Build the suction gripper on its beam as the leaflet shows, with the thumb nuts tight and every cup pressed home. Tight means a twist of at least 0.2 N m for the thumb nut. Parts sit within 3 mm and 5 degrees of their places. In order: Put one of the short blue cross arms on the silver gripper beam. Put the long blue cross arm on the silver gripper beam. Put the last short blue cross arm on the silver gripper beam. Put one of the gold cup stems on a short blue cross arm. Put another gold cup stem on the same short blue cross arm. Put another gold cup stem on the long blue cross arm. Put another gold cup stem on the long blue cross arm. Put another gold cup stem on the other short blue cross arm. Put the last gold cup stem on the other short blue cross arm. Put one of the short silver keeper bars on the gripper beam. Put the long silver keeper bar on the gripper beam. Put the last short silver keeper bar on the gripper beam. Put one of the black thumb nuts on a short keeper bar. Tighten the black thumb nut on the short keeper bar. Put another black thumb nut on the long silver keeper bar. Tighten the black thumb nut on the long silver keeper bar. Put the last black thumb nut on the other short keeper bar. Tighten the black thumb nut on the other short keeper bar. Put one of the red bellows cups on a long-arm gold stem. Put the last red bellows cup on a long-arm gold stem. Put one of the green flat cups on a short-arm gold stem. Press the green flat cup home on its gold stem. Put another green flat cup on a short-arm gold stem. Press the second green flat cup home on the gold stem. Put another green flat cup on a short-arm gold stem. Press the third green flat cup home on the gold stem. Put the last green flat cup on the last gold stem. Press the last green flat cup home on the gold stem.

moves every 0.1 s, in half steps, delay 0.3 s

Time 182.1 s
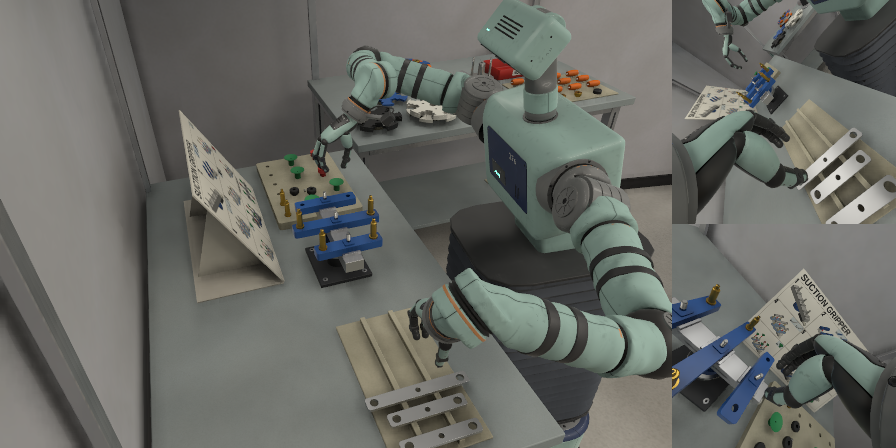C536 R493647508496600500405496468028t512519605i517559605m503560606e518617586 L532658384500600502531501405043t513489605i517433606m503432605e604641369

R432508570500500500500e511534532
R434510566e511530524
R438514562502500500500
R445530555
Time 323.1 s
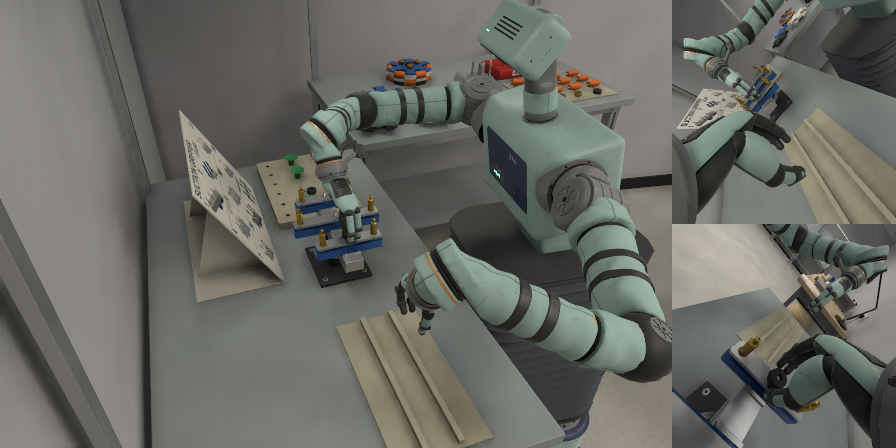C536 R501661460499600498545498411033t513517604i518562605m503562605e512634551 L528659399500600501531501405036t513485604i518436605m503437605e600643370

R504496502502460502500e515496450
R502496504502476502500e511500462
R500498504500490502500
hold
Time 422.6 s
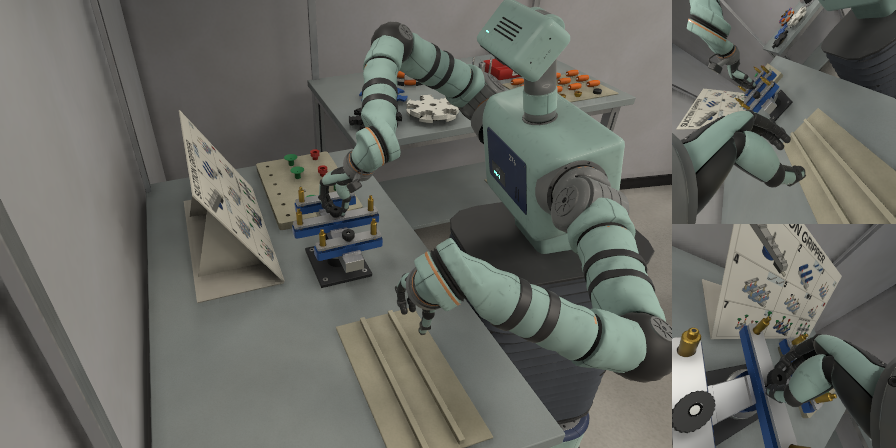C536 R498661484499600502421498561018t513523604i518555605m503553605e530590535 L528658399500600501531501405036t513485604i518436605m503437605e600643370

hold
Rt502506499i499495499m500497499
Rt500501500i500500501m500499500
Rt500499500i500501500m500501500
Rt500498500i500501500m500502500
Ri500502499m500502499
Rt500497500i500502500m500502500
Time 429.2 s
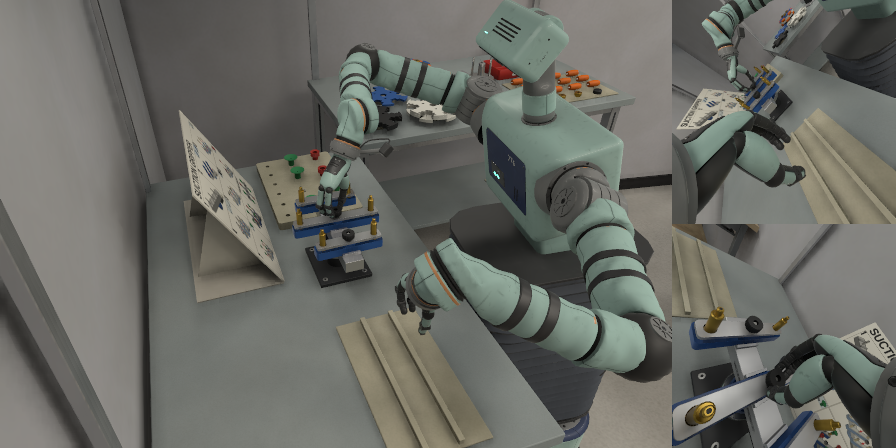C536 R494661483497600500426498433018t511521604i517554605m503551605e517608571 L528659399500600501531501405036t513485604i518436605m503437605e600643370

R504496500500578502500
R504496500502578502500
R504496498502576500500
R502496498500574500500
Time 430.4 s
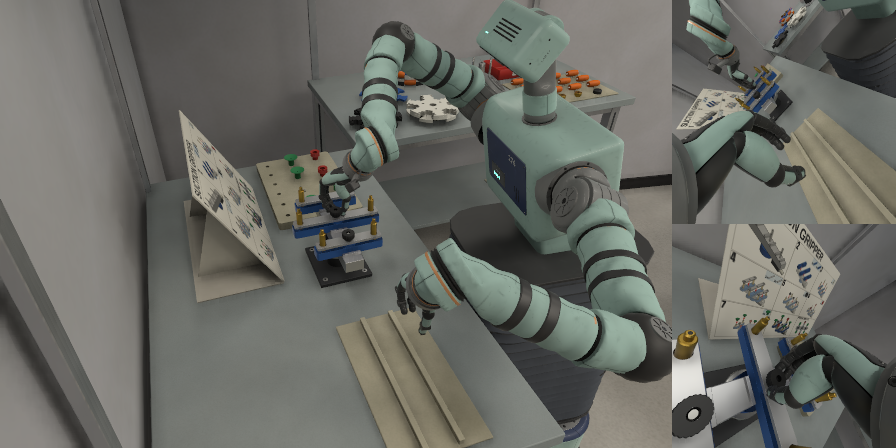C536 R497661484500600502422498562018t511522604i517554605m503552605e531589535 L528659399500600501531501405036t513485604i518436605m503437605e600643370

hold
hold
Rt503506499i500495499m500497499
Rt499500500i500499500m500499500
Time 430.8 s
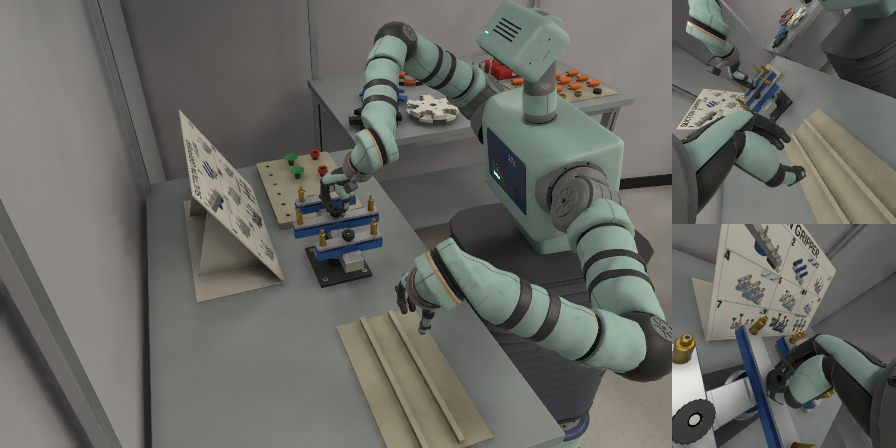C536 R498661484499600502424498564018t511522604i517555605m503552605e531589534 L528658400500600501531501405036t513485604i518436605m503437605e600643370

Rt500499500i500501500m500501500
Rt500498500i500501500m500502500
Rt501498500i500502500m500502500
Rt501497500i500502500m500502500
Rt501495500i500506499m501508499
Rt501497500i500505499m501508499
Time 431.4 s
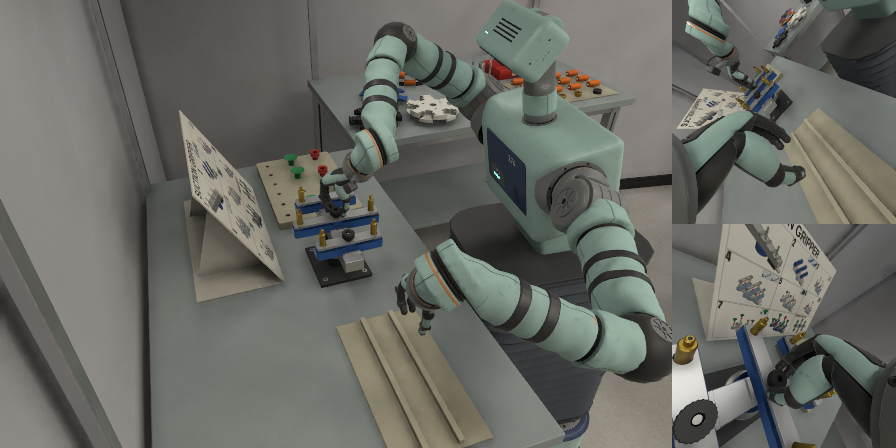C536 R497661484499600503424498564023t511520604i517557606m503555606e531589534 L528659399500600501532501405036t513485604i518436605m503437605e600643370

Rm501505499
Ri500501500m500501500
hold
R502498504t501500500
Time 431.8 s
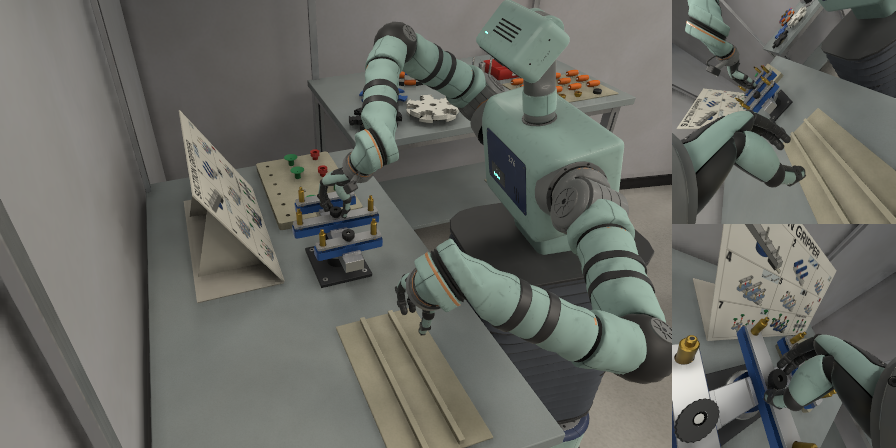C536 R497661484499600502424498564033t512517604i517562605m503563605e531589534 L528659399500600501532501405036t513485604i518436605m503437605e600643370

R502498504500492500500
R502498502500480500500
R502496502500466500500
R500496504500450500500
R500498504500434500500
R502498504500420498500
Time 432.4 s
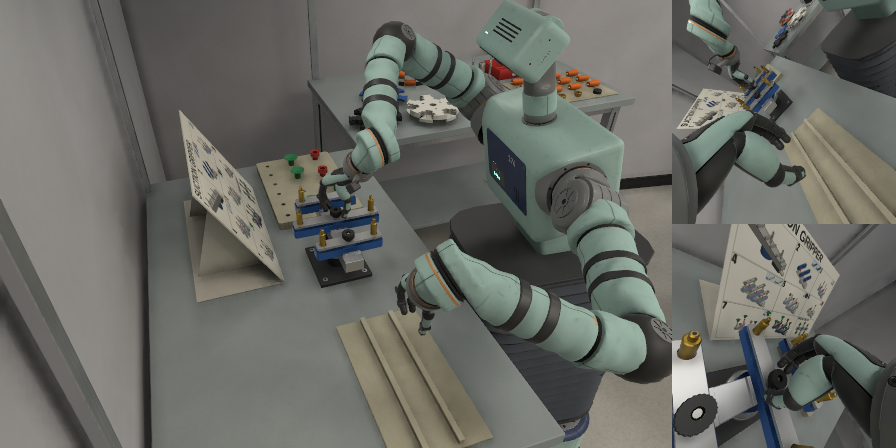C536 R497661484499600502419498559033t513516604i517563605m503563605e530589536 L528659399500600502531501405036t513485604i518436605m503437605e600643370

R502498504500410498500
R502498502498408500500
R502498502498408500500
R500498504500406500500
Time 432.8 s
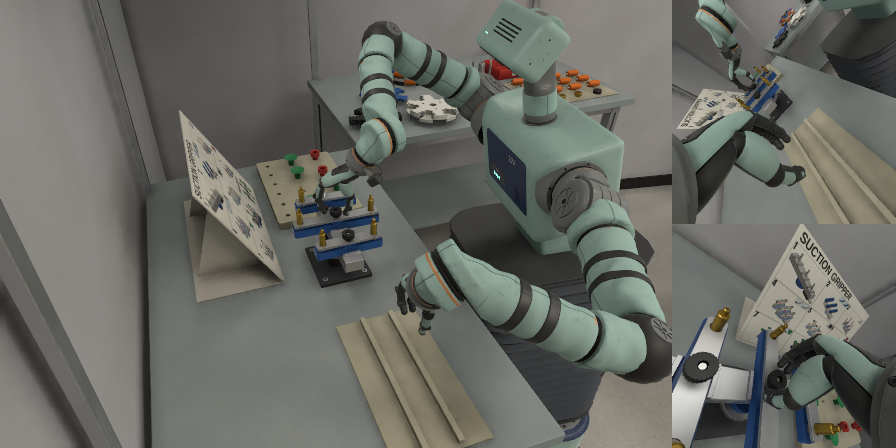C536 R496661484498600502401498514033t513516604i517563605m503563605e524593549 L528659399500600502531501405036t513485604i518436605m503437605e600643370

R500498504500406500500
R502498502498408498500
R502498502498408498500
R500498502498406498500
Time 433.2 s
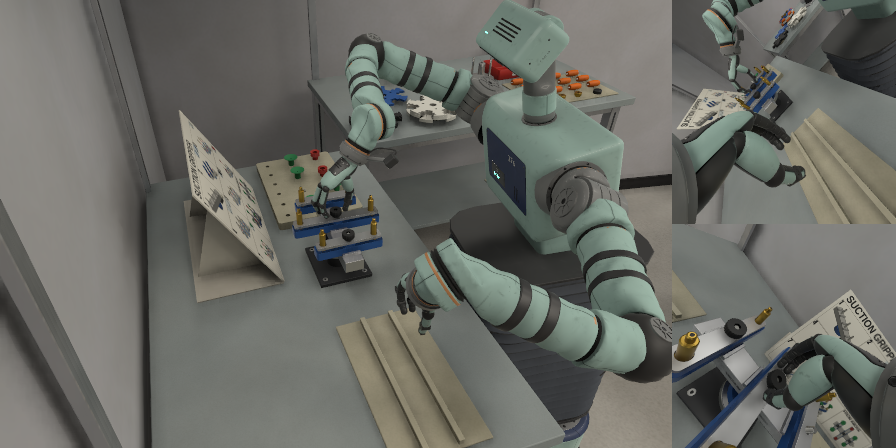C536 R494661483497600501416498446033t513516604i517563605m503563605e517606568 L528659399500600502532501405036t513485604i518436605m503437605e600643370

R500498502500408498500
R500498502500408498500
R502498500498406498500
R504498500498406498500
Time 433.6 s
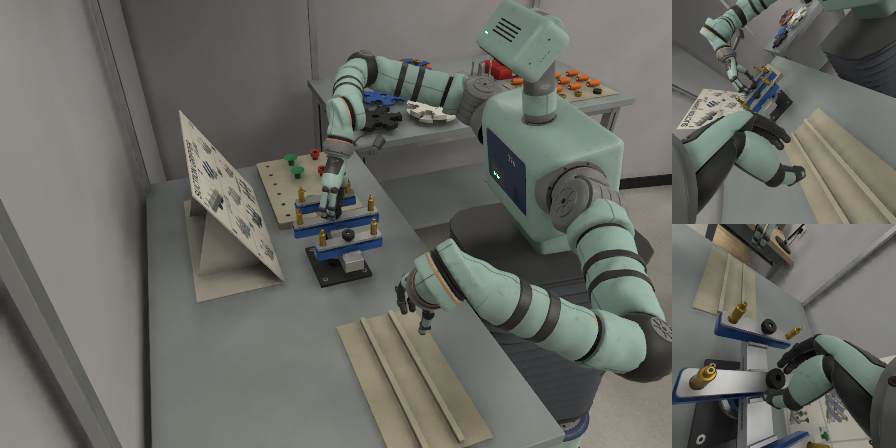C536 R494661482497600499472499404033t513516604i517563605m503563605e515619576 L528658399500600501532501405036t513485604i518436605m503437605e600643370

R504498502500414498500
R504498502502426500500
R504498502500442500500
R504496502500458500500
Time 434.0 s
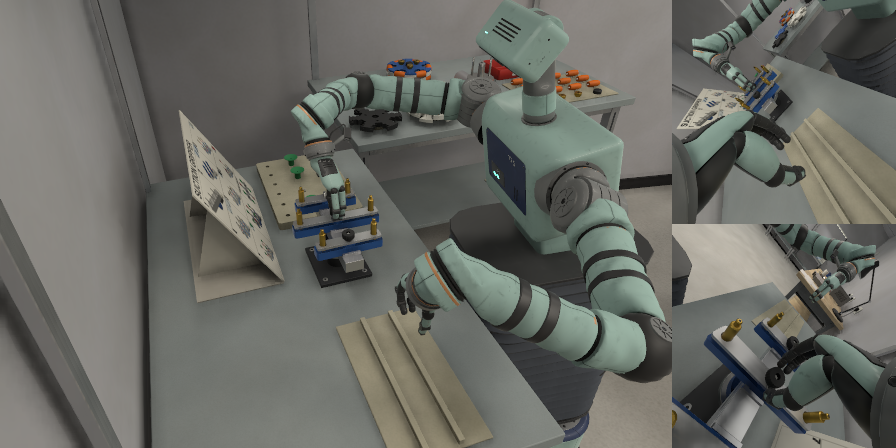C536 R494661480499600497548498412033t513516604i517563605m503563605e512630565 L528659399500600501531501405036t513485604i518436605m503437605e600643370

R504496502502474500500
R502498502
hold
hold
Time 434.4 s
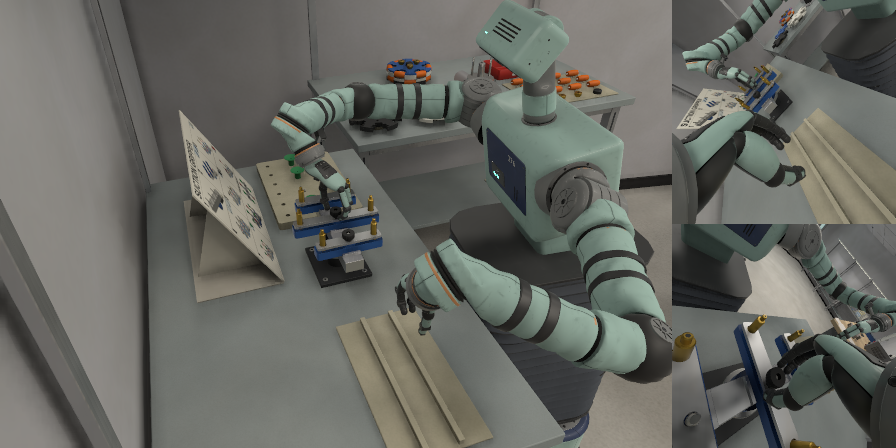C536 R495661479500600496577497436033t513516604i517563605m503563605e512631557 L528659399500600501531501405036t513485604i518436605m503437605e600643370

Rt500502500i500498500m500498500
Rt500504500i500495500m500495500
hold
Rt500504500i500495500m500495500
Ri500495500m500495500
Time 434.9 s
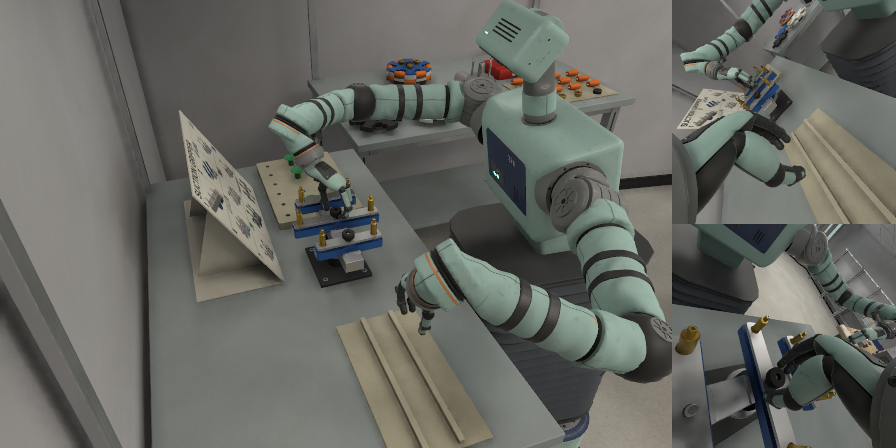C536 R495661479501600498580498440031t513517604i517561605m503562605e512630555 L528659399500600501531501405036t513485604i518436605m503437605e600643370

Rt500503500i500495500m500495500
Rt500499500i500501500m500495500
Ri500501500m500495500
Ri500498500m500499500
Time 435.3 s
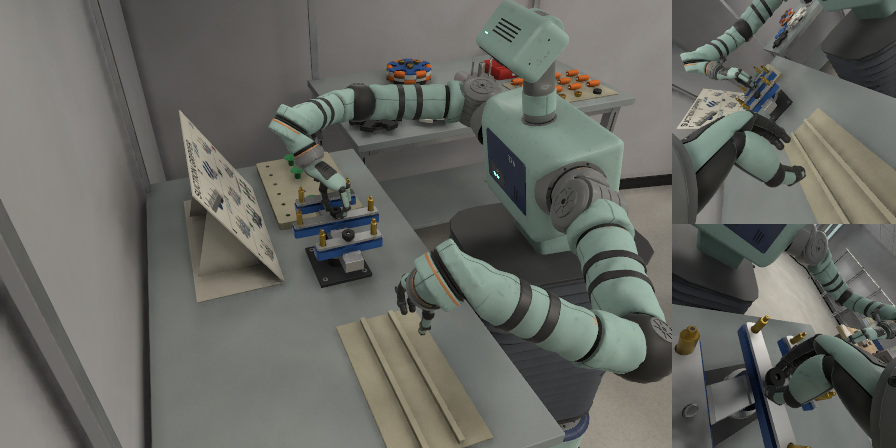C536 R495661479501600498580498440021t513521604i517556606m503554605e512630555 L528659399500600501531501405036t513485604i518436605m503437605e600643370

R502498504500510500500t500505499i500494499m500499499
R502498504500522500500t500508498i500493498m500498498
R502496504500536500500t500507499m500498499
R502496504498548500500t501507499i500494498
R502496504498560500500t502508498i500493498m500497499
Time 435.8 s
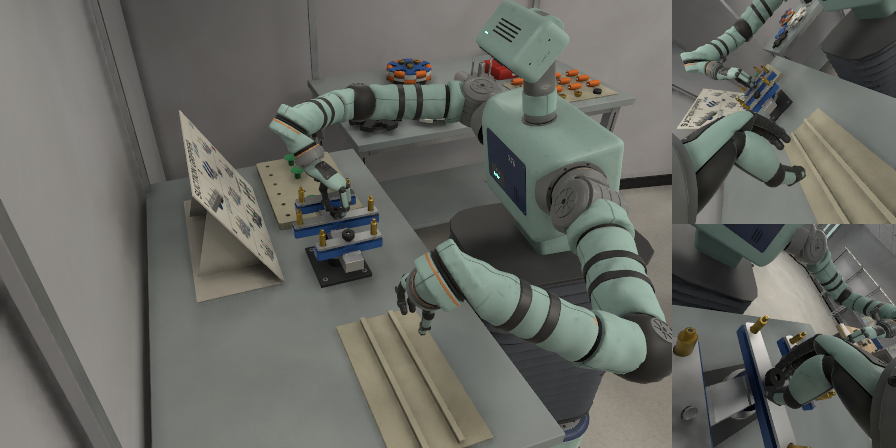C536 R495661479500600498576498435020t513521604i518556606m503553605e512630557 L528659399500600502531501405036t513485604i518436605m503437605e600643370

R502496502500570500500t503510498i499492498
R502496502500576500500t503511498
R502496502498576500500t503512497i499491498m501497499
R502496502498576500500
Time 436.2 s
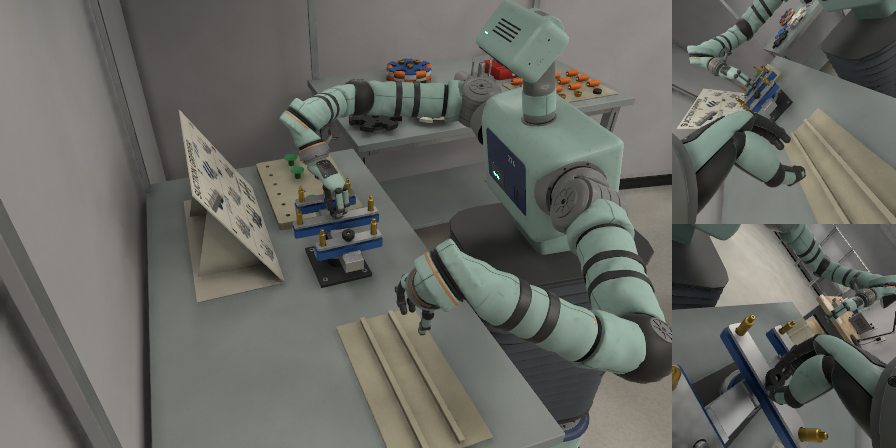C536 R494661480499600498545499411018t511522604i518555605m503552605e512630568 L528659399500600502531501405036t513485604i518436605m503437605e600643370

R504496502498576500500t503513497
R504496502498576500500m500497499
R504496502498576500500
R506496502500576500500
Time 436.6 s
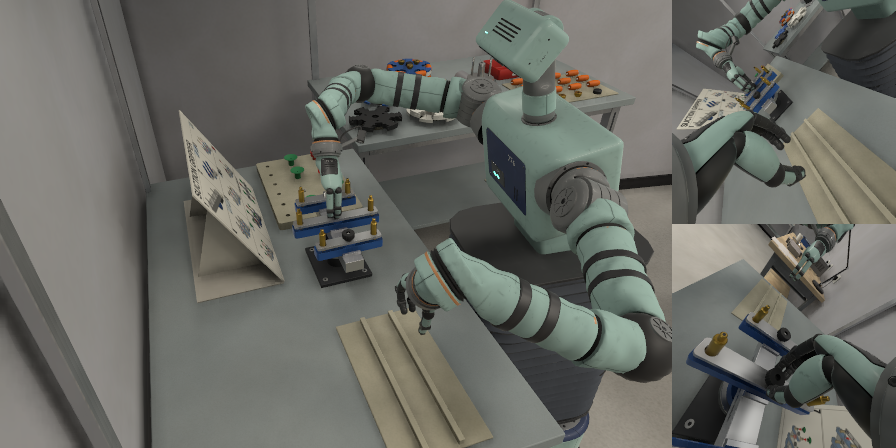C536 R493661481498600499496499400018t512522604i518555605m504552605e514624575 L528658399500600501531501405036t513485604i518436605m503437605e600643370

R504496500500576500500
R504496500500576502500
R504496500500576502500t505513497
R504498500500576500500
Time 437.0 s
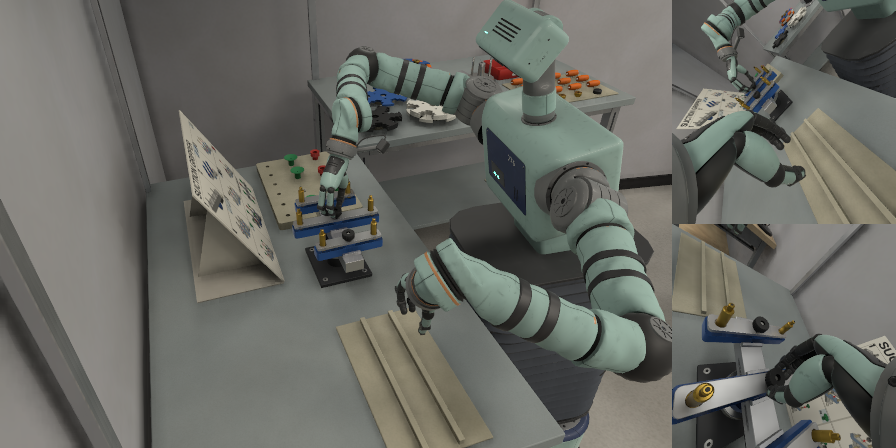C536 R494661483498600499442498419018t511523604i518555606m503552605e516613575 L528659399500600501531501405036t513485604i518436605m503437605e600643370

R504498500500576500500
R504496498502578500500e526448417
R502496498502578500500e532452413
R502496498502576502500t506513496
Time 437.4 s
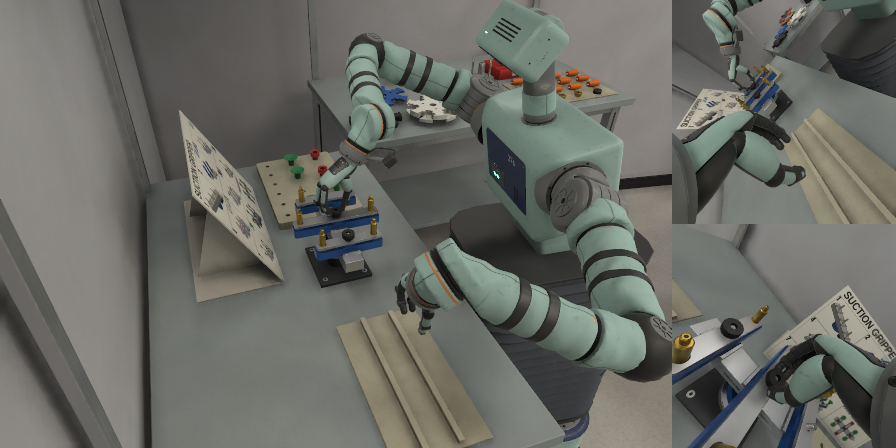C536 R495661484498600500405498470018t511522604i518554606m503552605e520600561 L528658400500600501531501405036t513485604i518436605m503437605e600643370

R502496498502574502500
R502498498500566500500
R502496498500554500500
R502496498502540500500
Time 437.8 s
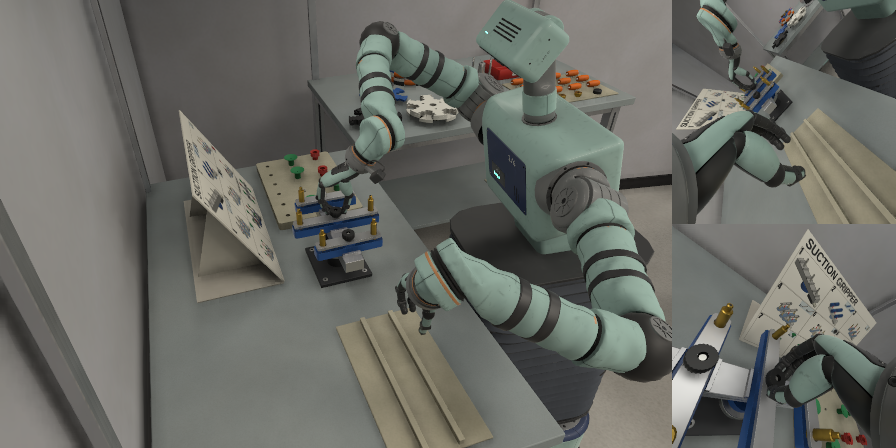C536 R496661485499600502402498521018t511522604i518554606m503552605e525592548 L528659400500600501531501405036t513485604i518436605m503437605e600643370

R500498496502530500500
R500496496500516502500
Rt507513497
R500498498500500500500
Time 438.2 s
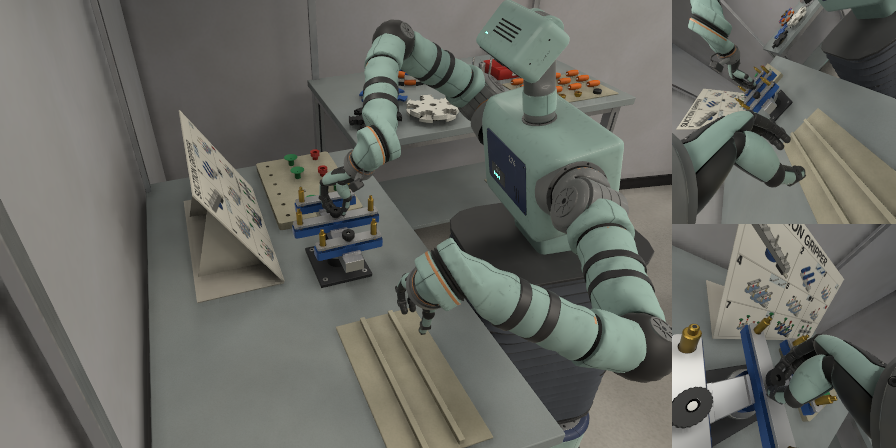C536 R498661484500600503421498561018t511522604i517555606m503552605e531589534 L528658399500600501531501405036t513485604i518436605m503437605e600643370

hold
hold
Rt504506499i500495499m500498500
Rt499500500i500499500m500499500
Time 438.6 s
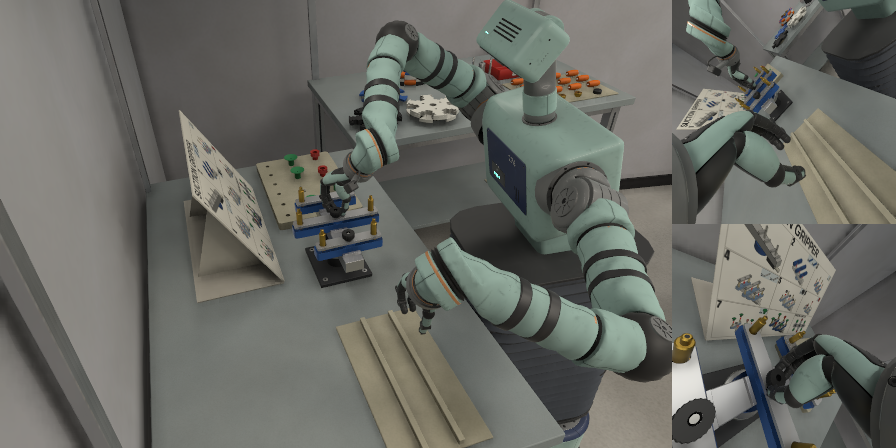C536 R498661484499600502424497565018t511522604i517555606m503552605e532589533 L528658400500600501531501405036t513485604i518436605m503437605e600643370

Rt500499500i500501500m500501500
Rt501498500i500502500m500502500
Rt501498500i500502500m500502500
Rt501498500i500503500m500502500
Rt501495500i500506499m501508499
Rt501497500m501508499
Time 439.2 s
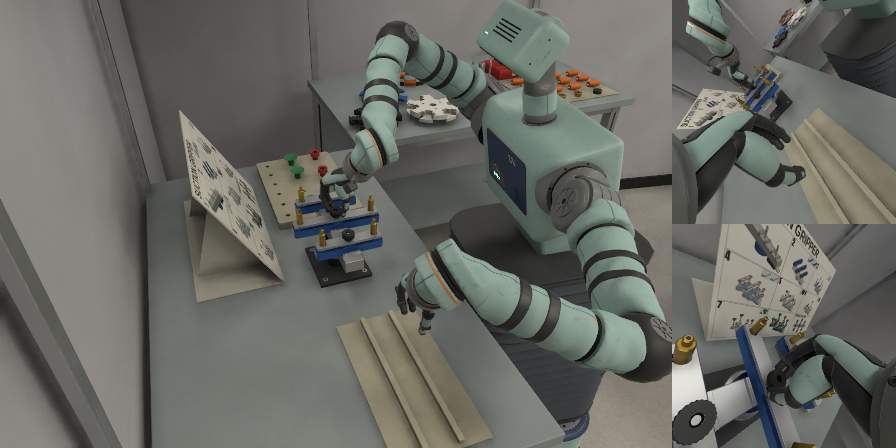C536 R497661484499600503424498565023t511520604i518557606m503555606e532589533 L528659399500600501532501405036t513485604i518436605m503437605e600643370

Rt501498500m501506499
Ri500501500m500501500
hold
hold
